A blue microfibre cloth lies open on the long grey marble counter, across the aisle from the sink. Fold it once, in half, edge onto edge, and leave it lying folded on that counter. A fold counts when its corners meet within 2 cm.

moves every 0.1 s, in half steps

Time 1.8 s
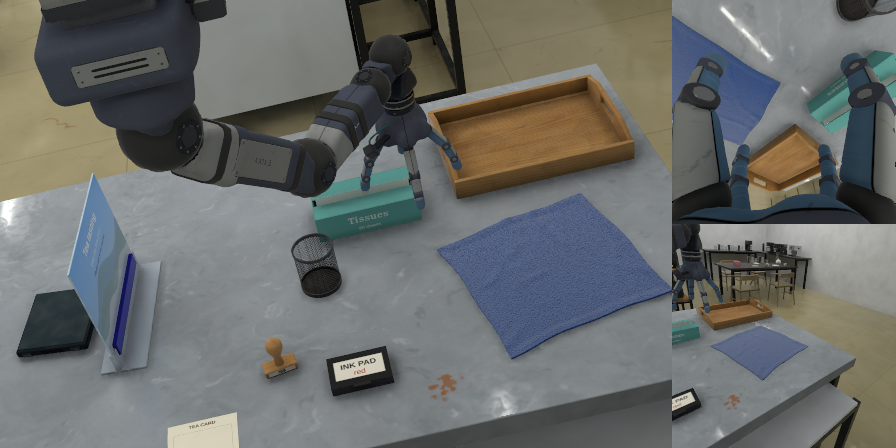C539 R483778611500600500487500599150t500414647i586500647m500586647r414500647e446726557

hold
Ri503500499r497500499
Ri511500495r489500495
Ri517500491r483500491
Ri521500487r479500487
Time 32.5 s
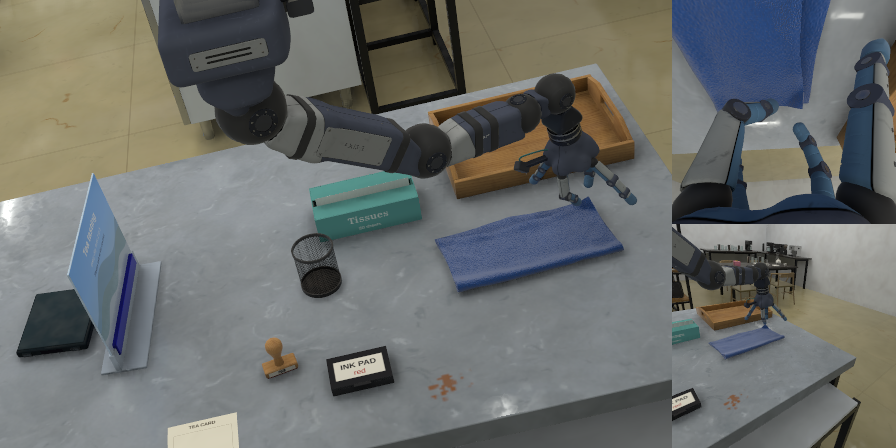C539 R562813624517598509559483579025t500487648i593501645m500529651r406500644e491749588

Rt500549483i427503517m499498507r578503518
Ri449503507m499493502r555502506
Ri471502500m500495500
Rt500504497i485501498m500499500
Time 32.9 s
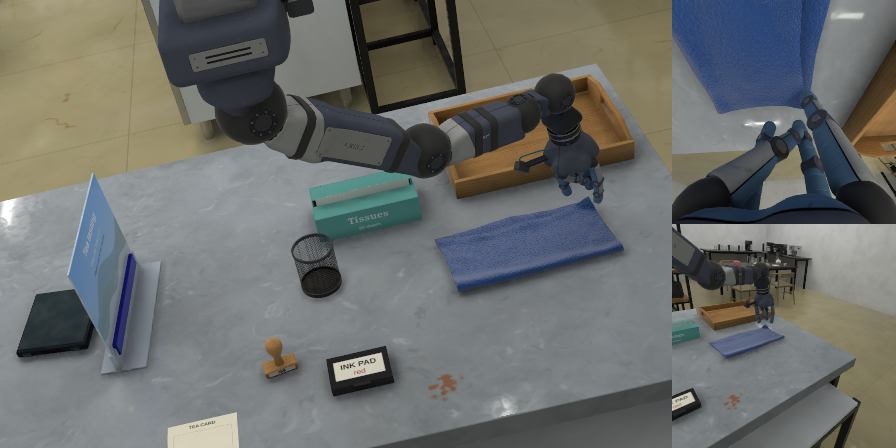C539 R562813624517598509559483579000t500523636i531505657m499529656r471503656e491749588

Rt500502499i487499495m500493497r511500496
Rt500494503i488497484m501490486r512499485
Rt500486508i495496467m501489467r508498467
Rt500482509i501497459m501498457r496497459
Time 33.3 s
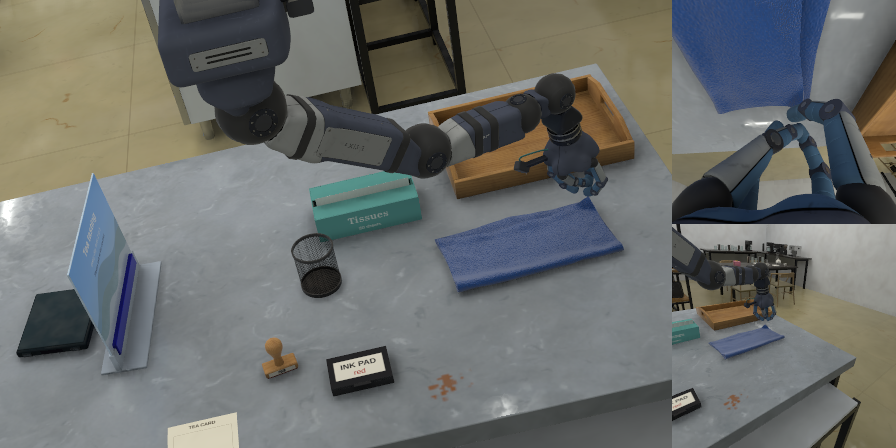C539 R562813624517598509559483579000t500520637i514501632m499528642r488501633e491749588

Rt500480510i508498469m501495465r490498469
Rt500485507i508499484m500495474
Rt500493502i504500495m500502492
Rt500497501i503500498m500502496r498500498
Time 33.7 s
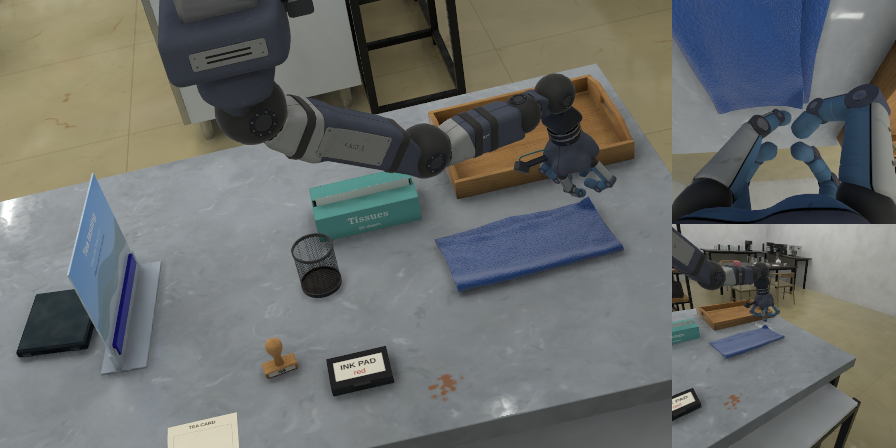C539 R562813624517598509559483579006t500501646i522500609m500523610r478500609e491749588

R500500503m500501498
R507510515502500494500m500500499
R512520528506500487500
R513532534509500484500
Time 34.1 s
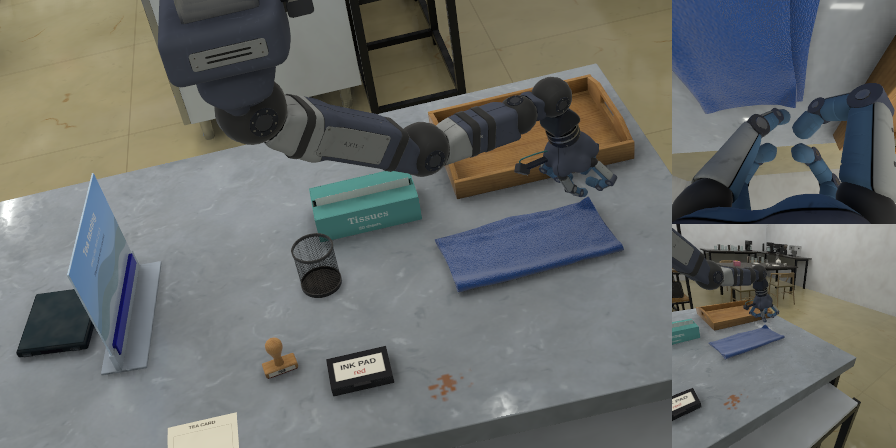C539 R563816628523597512558477578007t500500646i523500608m500523608r477500608e490749589

R514538529510500482500
R509540521510500485500
R503540510507498490500
R502534501503500492500
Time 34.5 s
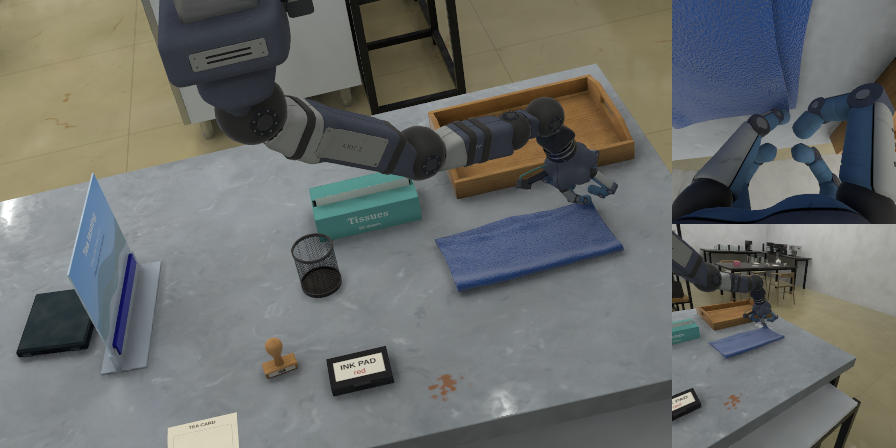C539 R565823631531594517555468577007t500500646i523500608m500523608r477500608e488751590

R502524501503500495500
R500514500
hold
hold
hold
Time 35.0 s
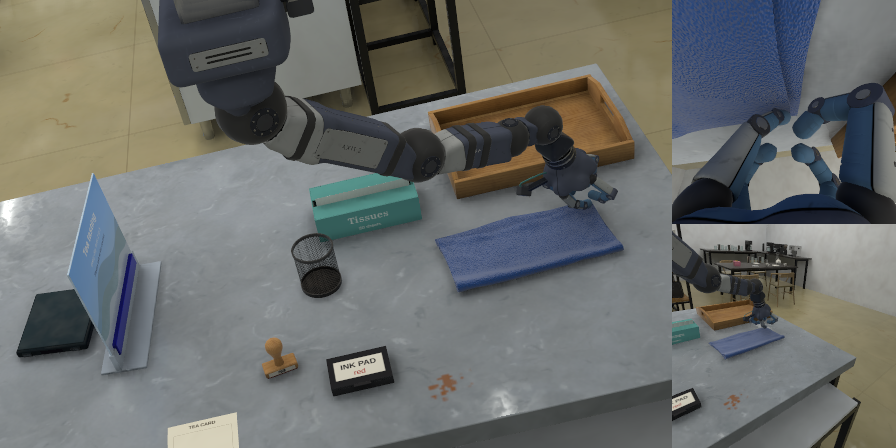C539 R566827631533593518554466577007t500500646i523500608m500523608r477500608e488752589

R500480500498500503500
R497458500495500507500
R496442499494500508500
R487436494495500511500
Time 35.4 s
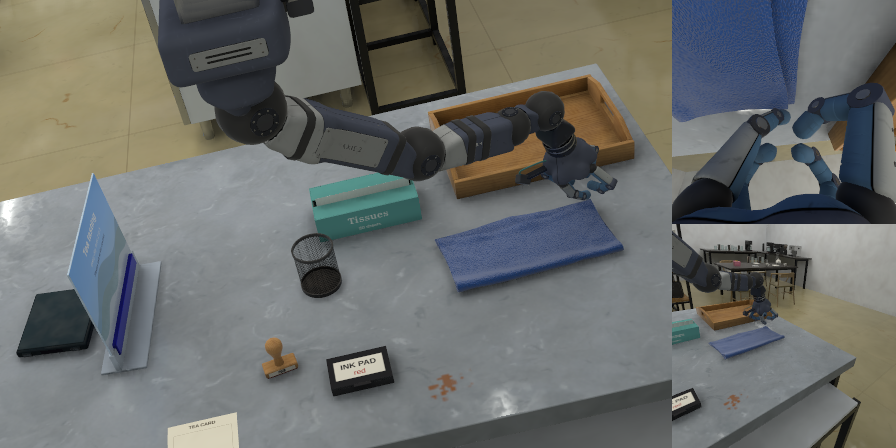C539 R565819631529594516556470577007t500500646i523500608m500523608r477500608e488751590

R479430488496500509500
R468432480498500503500
R456444476502500497500
R452458474504500491500
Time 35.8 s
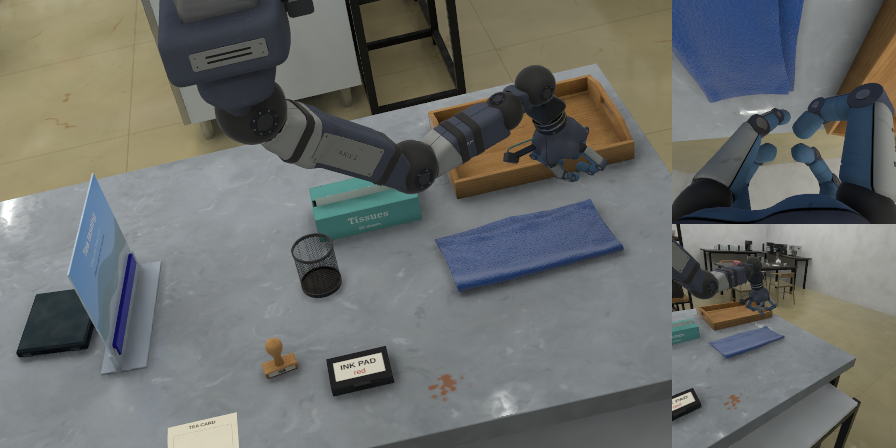C539 R558804627528595515556471578007t500500646i523500608m500523608r477500608e483758587

R453468477504500491500
R460476477503500492500
R476486488502500497500
R492496494
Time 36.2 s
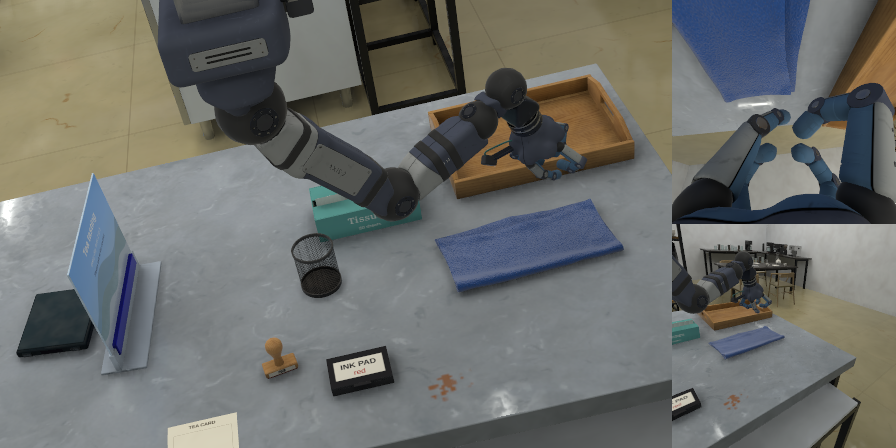C539 R550799623533593518554466577007t500500646i523500608m500523608r477500608e475765582

hold
R500502500500500500500
hold
Ri500500501
Rt500488505i504500511m500503511r496500511
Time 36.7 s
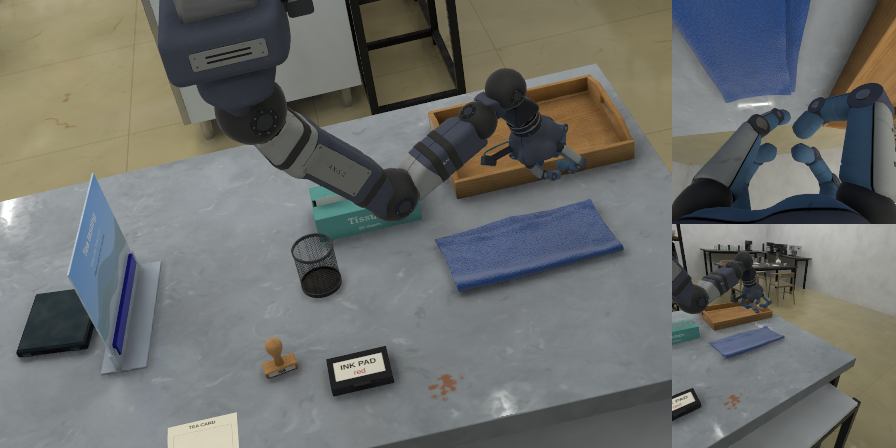C539 R550799623533593518554466577007t500500646i523500608m500523608r477500608e475765582

Rt500460510i520500531m500520531r480500531
Rt500433505i546500537m500546538r454500538
Rt500431495i555500525m500555525r445500525
Rt500454491i540500508m500539508r461500508
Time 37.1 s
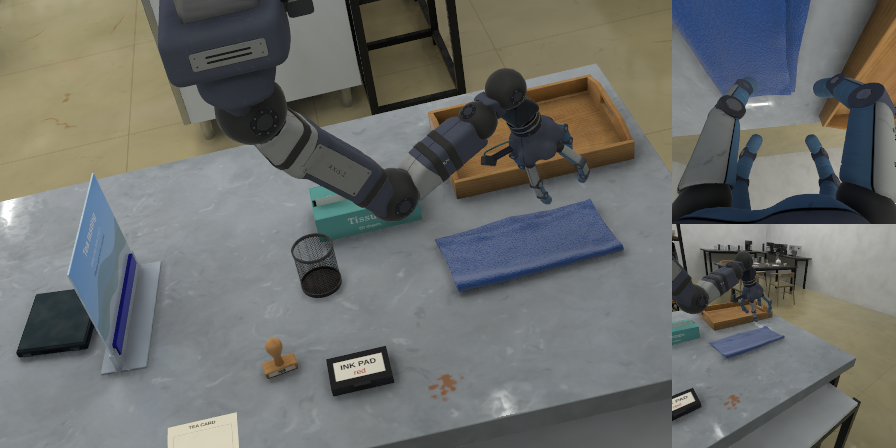C539 R550799623533593518554466577111t500436654i564500648m500564648r436500648e475765582

Rt500478493i522500499m500522499r478500499
Rt500492497
hold
hold
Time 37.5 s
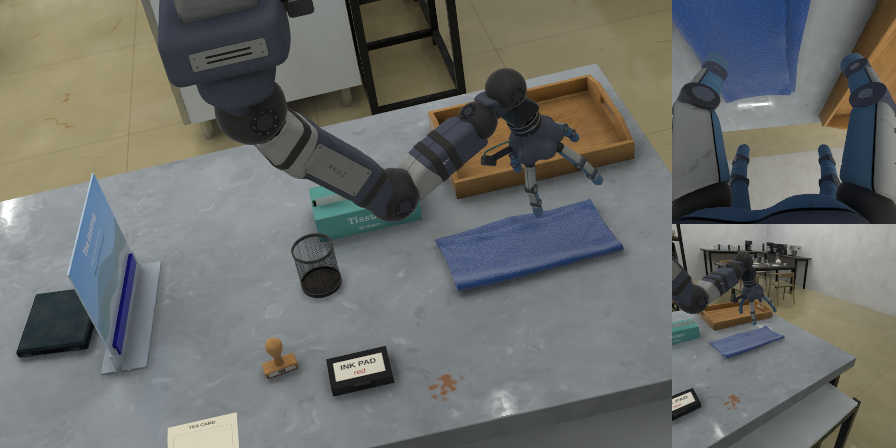C539 R550799623533593518554466577150t500414647i586500647m500586647r414500647e475765582

hold
hold
hold
hold
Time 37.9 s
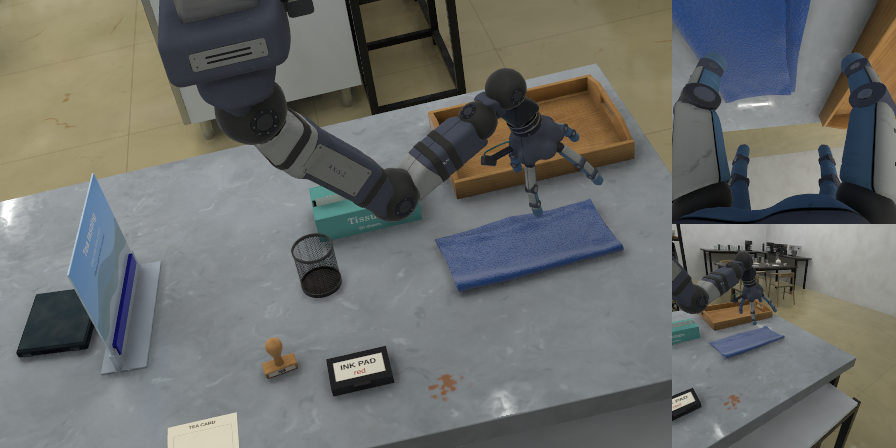C539 R550799623533593518554466577150t500414647i586500647m500586647r414500647e475765582

hold
hold
hold
hold
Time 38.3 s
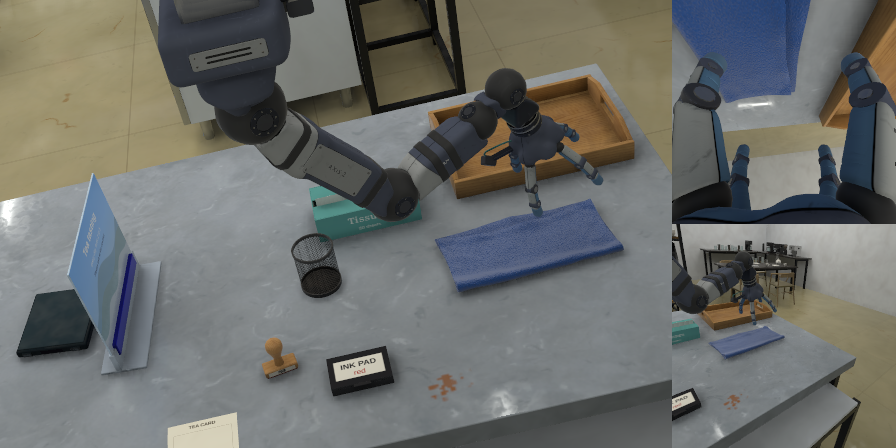C539 R550799623533593518554466577150t500414647i586500647m500586647r414500647e475765582

done
